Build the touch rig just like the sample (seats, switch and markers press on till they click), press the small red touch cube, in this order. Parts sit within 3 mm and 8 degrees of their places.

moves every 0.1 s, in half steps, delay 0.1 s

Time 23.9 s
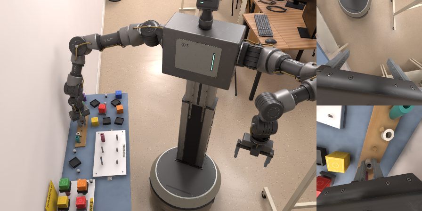C545 R389840550500600500420500440020e402716578 L599753427500600500593500463110e653662446

R502462499
R510440493
R519426484
R539430469
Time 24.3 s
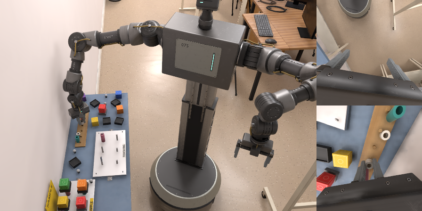C545 R389833549500600499420499440020e401711582 L599753427500600500593500463110e653662446

R558440453
R573456440
R577470434
R581484432e497502437
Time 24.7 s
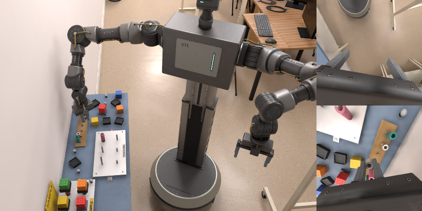C545 R400820540499600499420499440020e400706583 L599753427500600500593500463110e653662446

R581490432
R583496431
R582502434
R582508434
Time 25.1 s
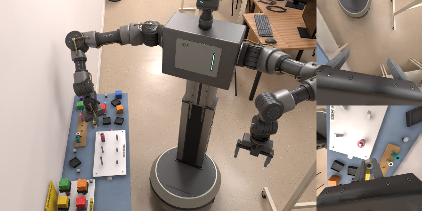C545 R417817526500600500420500440020e400707569 L599753427500600500593500463110e653662446

R582510434
R581516432
R579520433
R568522442e534524416
